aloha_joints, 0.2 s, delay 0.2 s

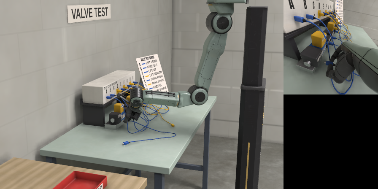R joints -27 10 89 -44 -97 123, 586 78 44, 42 -2 -91, -5 -100 0, 2, tips 22 41 129, 25 68 132, 8 54 75, -14 52 67. Torso joints 733. Base. Camera -183 2071 748, 31 -92 -24, -95 -32 -1
[-0.479, 0.168, 1.546, -0.768, -1.687, 2.145, 0.01, 0.022, 0.041, 0.129, 0.025, 0.068, 0.132, 0.008, 0.054, 0.075, -0.014, 0.052, 0.067, 0.733, 0.000, 0.000, 0.000]

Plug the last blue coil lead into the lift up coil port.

[-0.474, 0.227, 1.483, -0.751, -1.766, 2.192, 0.00, 0.023, 0.051, 0.124, 0.026, 0.058, 0.126, 0.008, 0.054, 0.075, -0.014, 0.052, 0.067, 0.733, 0.000, 0.000, 0.000]
